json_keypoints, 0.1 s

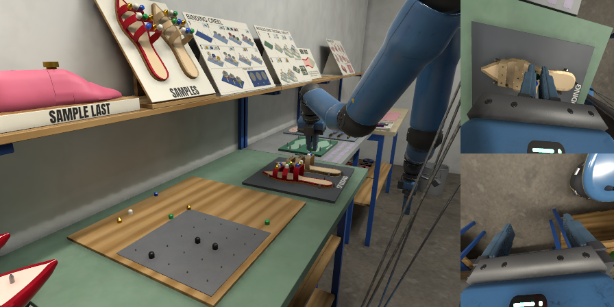R 102 -538 647, 0 0 -100, 0 100 0, 94. L 445 -283 920, 2 -34 -94, -100 -4 -1, 12. Base. Camera 82 894 1243, 51 -81 -28, -85 -53 0
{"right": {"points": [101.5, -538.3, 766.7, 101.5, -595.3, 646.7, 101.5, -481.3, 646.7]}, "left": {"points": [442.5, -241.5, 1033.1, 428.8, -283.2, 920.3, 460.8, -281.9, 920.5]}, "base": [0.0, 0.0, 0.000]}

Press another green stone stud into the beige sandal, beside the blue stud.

{"right": {"points": [101.4, -538.5, 766.5, 101.4, -595.5, 646.5, 101.4, -481.5, 646.5]}, "left": {"points": [441.7, -242.3, 1031.8, 434.0, -283.6, 919.0, 454.0, -282.8, 919.1]}}
